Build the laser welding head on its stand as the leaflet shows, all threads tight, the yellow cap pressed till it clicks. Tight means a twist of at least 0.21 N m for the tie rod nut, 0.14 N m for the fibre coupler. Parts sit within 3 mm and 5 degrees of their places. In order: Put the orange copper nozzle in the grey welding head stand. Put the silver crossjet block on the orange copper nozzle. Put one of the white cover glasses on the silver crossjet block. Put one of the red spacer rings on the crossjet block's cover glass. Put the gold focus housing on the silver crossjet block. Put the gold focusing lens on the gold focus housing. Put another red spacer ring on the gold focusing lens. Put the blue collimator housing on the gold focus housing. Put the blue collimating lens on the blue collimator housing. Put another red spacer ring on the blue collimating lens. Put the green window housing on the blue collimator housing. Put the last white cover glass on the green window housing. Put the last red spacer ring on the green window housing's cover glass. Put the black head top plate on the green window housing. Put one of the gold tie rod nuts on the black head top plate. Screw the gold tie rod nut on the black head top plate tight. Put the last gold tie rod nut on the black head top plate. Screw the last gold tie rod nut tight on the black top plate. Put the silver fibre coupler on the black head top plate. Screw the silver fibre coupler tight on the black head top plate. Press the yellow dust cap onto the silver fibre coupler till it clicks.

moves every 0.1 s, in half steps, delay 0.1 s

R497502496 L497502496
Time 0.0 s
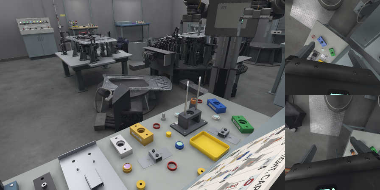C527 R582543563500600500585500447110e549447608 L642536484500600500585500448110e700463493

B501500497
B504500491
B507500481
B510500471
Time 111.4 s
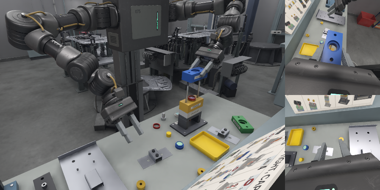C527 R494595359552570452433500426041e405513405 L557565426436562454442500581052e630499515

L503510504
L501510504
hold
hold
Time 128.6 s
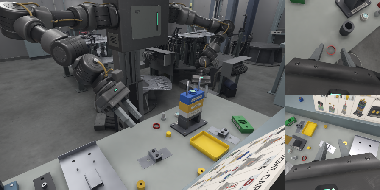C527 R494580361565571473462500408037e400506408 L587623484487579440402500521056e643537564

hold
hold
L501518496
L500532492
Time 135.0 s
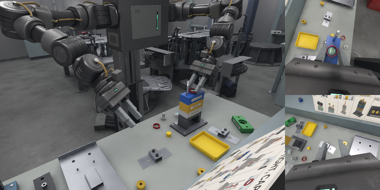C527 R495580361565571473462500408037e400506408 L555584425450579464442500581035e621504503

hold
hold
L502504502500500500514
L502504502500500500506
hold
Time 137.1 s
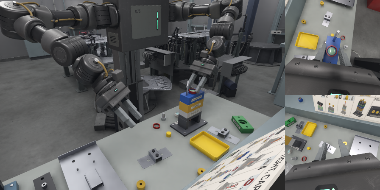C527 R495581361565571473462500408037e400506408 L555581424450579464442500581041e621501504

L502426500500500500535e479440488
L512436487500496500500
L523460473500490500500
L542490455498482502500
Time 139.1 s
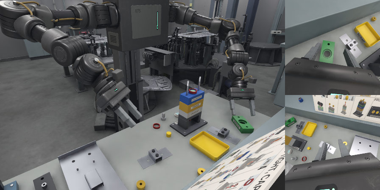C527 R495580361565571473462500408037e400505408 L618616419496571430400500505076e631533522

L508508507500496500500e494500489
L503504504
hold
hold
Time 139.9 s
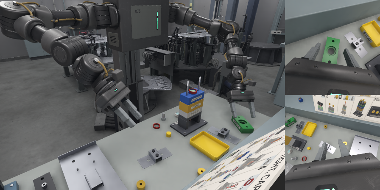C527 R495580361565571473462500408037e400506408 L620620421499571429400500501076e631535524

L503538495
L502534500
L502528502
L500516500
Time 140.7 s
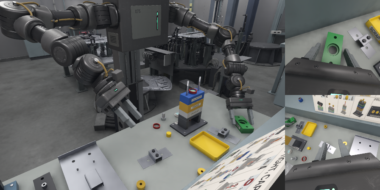C527 R495580361565571473462500408037e400506408 L620629420499571429400500501075e627542521

hold
hold
hold
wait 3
L500486502
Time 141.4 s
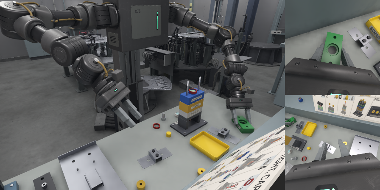C527 R495580361565571473462500408037e400506408 L620629420499571429400500501052e627542521

L496470501498502500500
L487454497498506500500
L477452499500510500500
L477458497500510500500
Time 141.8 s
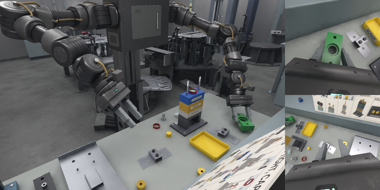C527 R495581361565571473462500408037e400506408 L619624420498571429400500503052e629539522

L481474498500508500500
L490490500
L498498502498502500500
L502500502
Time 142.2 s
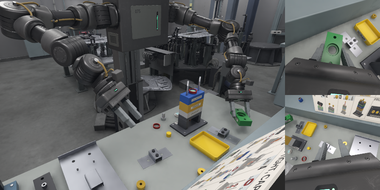C527 R495580361565571473462500408037e400506408 L615617419494571430400500509052e631534522

hold
hold
hold
hold
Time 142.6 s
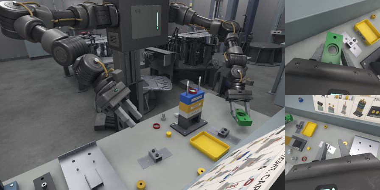C527 R495580361565571473462500408037e400506408 L615617419494571429400500509052e631534522

L500500500
hold
hold
hold
L486486501500506500500
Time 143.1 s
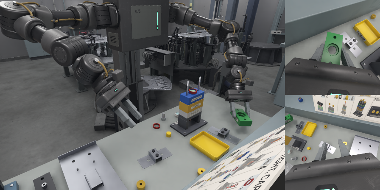C527 R495580361565571473462500408037e400506408 L615617419494571429400500509052e631534522

L471468498500512500500
L454448493500518500500
L443436491500524502500
L435424491498528502500
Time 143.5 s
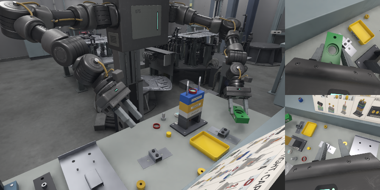C527 R495581361565571473462500408037e400506408 L609611418489571430401500516052e631530521

L433420492500528500500
L429418492500528500500e483434457
L427414493500530500500
L425412493498532500500
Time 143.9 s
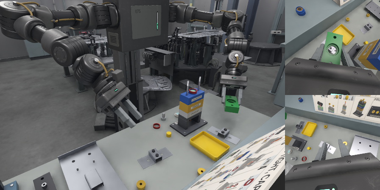C527 R495580361565571473462500408037e400505408 L595595415475571434407500536052e632519518

L425416495500530500500
L428418497500530500500
L426418499500532500500
L425424503500532502500
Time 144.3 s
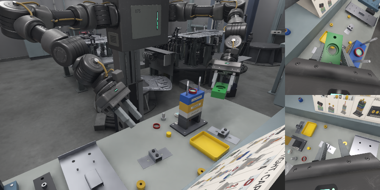C527 R495581361565571473462500408037e400505408 L579577414461571441417500556052e629506513

L424430510498532502500
L435450522498528500500
L448468533500524500500
L462488545500520500500
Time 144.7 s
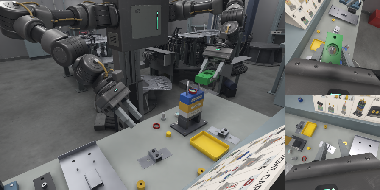C527 R495581361565571473462500408037e400505408 L564563415449571451431500573052e625497509

L469500547500518500500e490488490
L480514539500512502500e487498484
L487522525500508502500
L494518511
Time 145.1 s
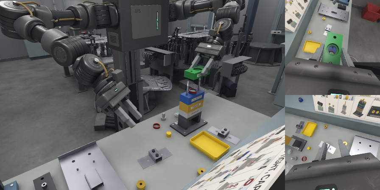C527 R495580361565571473462500408037e400505408 L556563424443571458441500581052e626495510

hold
hold
hold
hold
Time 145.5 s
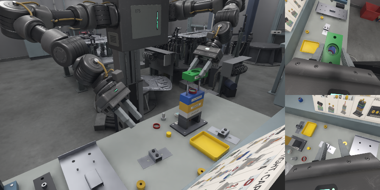C527 R495581361565571473462500408037e400505408 L555565425442571459442500582052e626496510

hold
hold
L505500503
hold
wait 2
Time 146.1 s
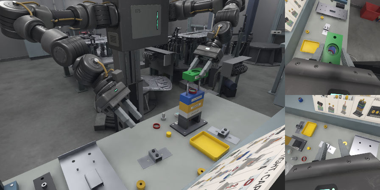C527 R495581361565571473462500408037e400505408 L556565425442571459442500582052e626496510

L501504504
L501508504
L501512504
L501512504
L501510504
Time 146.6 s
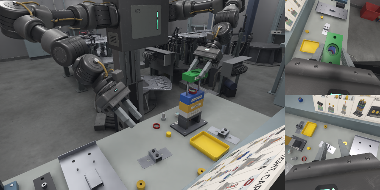C527 R495581361565571473462500408037e400505408 L555567425442571459442500581052e626498510

L503508504
L503504504
hold
hold
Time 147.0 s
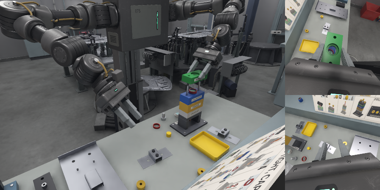C527 R495581361565571473462500408037e400505408 L555568425442571459442500582052e626498510

hold
L504508507496500501500
L506516509492500502500
L506524509
L506530509
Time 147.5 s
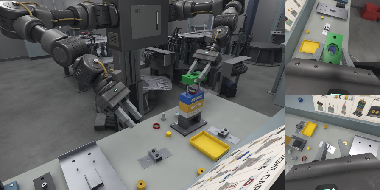C527 R494581361565571473462500408037e400505408 L555569425442569457442502581052e627500511

L506544509500500500500
L506554509498500500500
L506546511
L506528511
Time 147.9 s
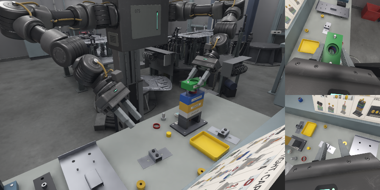C527 R494581361565571473462500408037e400505408 L555577425442568455442503581052e627507511

L506514511500500500500
L506508511
hold
hold
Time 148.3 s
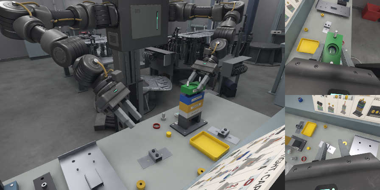C527 R494581361565571473462500408037e400505408 L555581425442567455442504581052e627510511

L506510509506500499500
L506516509510500498500
L506518507510500498500
L505512505
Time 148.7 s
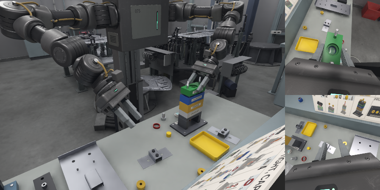C527 R495581361565571473462500408037e400505408 L555583425442570458442501581052e626509509

L505506505502500500500
hold
L505502505
hold
L505504505500500500515
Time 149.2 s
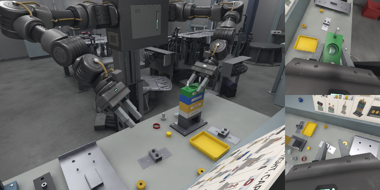C527 R495581361565571473462500408037e400505408 L555584425442571459442500581052e625509508

L505504505500500500514
hold
hold
hold
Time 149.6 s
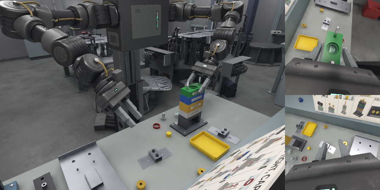C527 R495580361565571473462500408037e400505408 L556584426442571459442500581066e625510508

L500502500
hold
hold
hold
R508508521500500500515 L517484513
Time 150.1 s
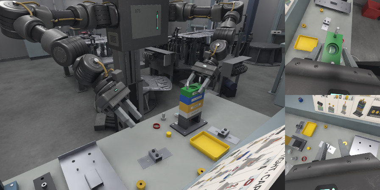C527 R495580361565571473462500408037e400505408 L555584425442571459442500581066e625510508

R515516542 L531468522
R523524563502498502500 L545458529500496500500
R531528579 L554462536500490500500e516464525
R533534591501498504500 L562478534500480500500
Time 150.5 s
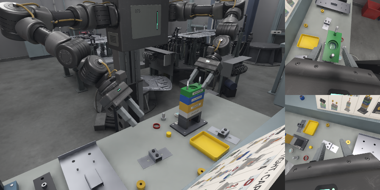C527 R498584370565571474462500407052e401507407 L562577430443571458440500580066e631503516

R535536597501498504500 L568494531500472500500
R536536597501498504500 L574502534500466502500
R538536596503498504500 L579504537500462502500
R542538595503496504500 L582504540500460500500
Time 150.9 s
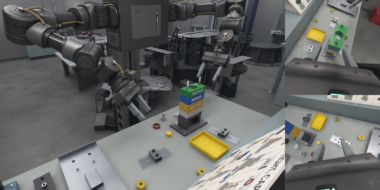C527 R503590388564573475463500407052e405510405 L574575436452571448427500568066e637503527

R546538595e543528483 L584504542500460500500e517492543
R550542592501498504500e559532480 L584506542500460500500
R555544589501498504500 L584508540500460500500
R561546587503498504500 L584512540500460500500
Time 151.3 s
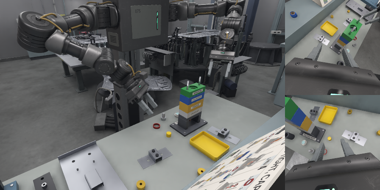C527 R512598407562575476465500406052e420515399 L591575444469570436410500544066e643503542

R564542583503498504500 L582512538500462500500
R565542578501496504500 L582514540500462500500
R567544576501496504500e586546502 L582514540500460500500
R571544575501498504500 L580514541500462500500
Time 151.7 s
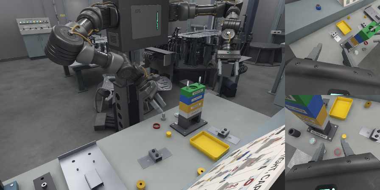C527 R525608424561576478467500406052e442526396 L608577452488570430401500517066e646506556

R575542574501498504500 L575516537500466500500e500492512
R573538566503498504500 L559516530500472500500e500494500
R567534556503498504500 L543510522500480500500
R551526540 L523506512500490500500
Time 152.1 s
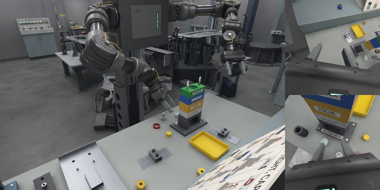C527 R539617439560578480468500405052e468535400 L623580460506570429400500492066e647506564

R537518531500500502500 L509504504500496500500
R520510518
R510504510
hold
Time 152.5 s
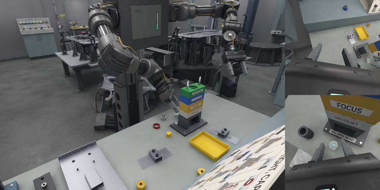C527 R547621446559578481468501405052e479540405 L626580461509570429401500487066e647507566

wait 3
R503498504
hold
L502504500
R503498504
L502504502
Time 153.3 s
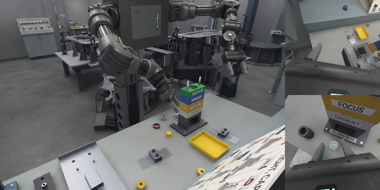C527 R547621446559578481469501405052e479540405 L625580461509570429401500487066e647507566

hold
R505500503
R506512501
R510526500
R508530500500500502500e477510497
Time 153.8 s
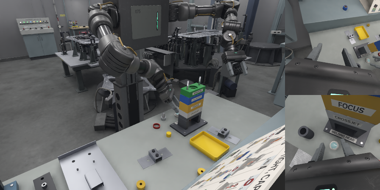C527 R547622446559578481469500405052e479540405 L625580461509570429401500487066e647507566

R506524501
R504514501
R502508502
hold
